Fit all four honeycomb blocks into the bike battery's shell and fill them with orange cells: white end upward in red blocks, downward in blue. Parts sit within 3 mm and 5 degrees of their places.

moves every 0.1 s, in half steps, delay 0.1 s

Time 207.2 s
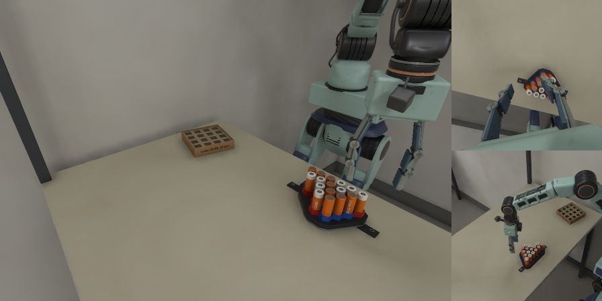C530 R571567354500600500406500533070e594464433

hold
hold
hold
hold
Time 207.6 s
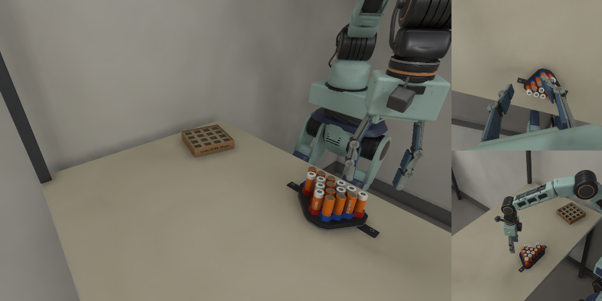C530 R571567354500600500406500533070e594464433

done
